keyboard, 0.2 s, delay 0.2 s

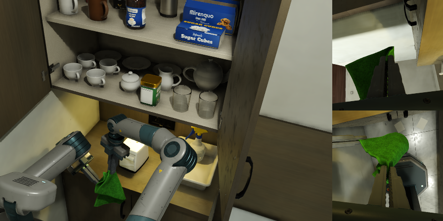R -166 1064 1045, -12 99 -1, 77 9 -64, 6. L -240 1256 1131, 72 55 -43, 50 3 87, 3. Camera 1313, 4 57 82, 100 -7 0

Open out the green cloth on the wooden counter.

R> a3 f6 w4 i3 q8 j1 x1 L> a13 r4 w8 i2 q1 j4
